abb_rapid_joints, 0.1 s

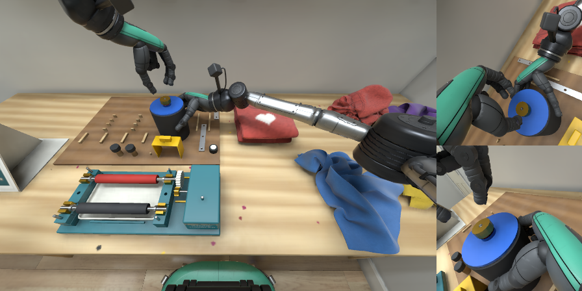R joints 92 23 -87 76 133 -30 12, 576 148 76, -44 77 -45, 87 50 0, 95, tips 15 -11 123, 21 100 126, 4 98 126, -12 97 123, -28 94 107. L joints 131 55 -98 105 95 -64 20, 569 151 189, -1 1 -100, -86 52 1, 38, tips 15 -20 125, 24 -73 125, 6 -73 125, -10 -40 66, -21 -39 59. Torso joints 142. Base. Head 0 34. Camera 201 0 374, 65 0 -76, 0 -100 0
T_ROB_R: MoveAbsJ [92.0,22.8,-87.0,76.4,133.5,-29.8,12.1], vmax, fine, tool0;
T_ROB_R: g_MoveTo 95.0;
T_ROB_R: Set_thumb [15.5,-10.8,122.9];
T_ROB_R: Set_index [21.0,100.2,125.7];
T_ROB_R: Set_middle [4.2,98.3,125.9];
T_ROB_R: Set_ring [-12.1,97.2,123.1];
T_ROB_R: Set_little [-27.6,94.4,107.3];
T_ROB_L: MoveAbsJ [130.8,55.4,-98.2,104.8,95.1,-64.2,20.4], vmax, fine, tool0;
T_ROB_L: g_MoveTo 38.0;
T_ROB_L: Set_thumb [14.8,-20.3,124.7];
T_ROB_L: Set_index [23.7,-73.4,125.1];
T_ROB_L: Set_middle [6.1,-73.3,125.3];
T_ROB_L: Set_ring [-9.5,-40.2,66.4];
T_ROB_L: Set_little [-21.0,-38.8,59.2];
Set_torso [142.5];
Set_base [0.0,0.0,0.0];
Set_head [0.1,34.4];

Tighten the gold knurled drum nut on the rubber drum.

T_ROB_R: MoveAbsJ [92.0,22.7,-87.0,76.4,133.5,-30.0,12.1], vmax, fine, tool0;
T_ROB_R: g_MoveTo 80.1;
T_ROB_R: Set_thumb [14.3,28.6,124.0];
T_ROB_R: Set_index [20.5,70.6,128.5];
T_ROB_R: Set_middle [3.2,77.3,124.9];
T_ROB_R: Set_ring [-11.9,92.4,123.8];
T_ROB_R: Set_little [-27.6,94.4,107.4];
T_ROB_L: MoveAbsJ [130.9,55.4,-98.2,104.7,95.2,-64.3,20.3], vmax, fine, tool0;
T_ROB_L: g_MoveTo 37.9;
T_ROB_L: Set_thumb [14.7,-20.4,124.7];
T_ROB_L: Set_middle [6.2,-73.6,125.3];
T_ROB_L: Set_ring [-9.6,-40.3,66.4];
T_ROB_L: Set_little [-20.8,-38.8,59.2];
Set_base [0.0,0.1,0.0];
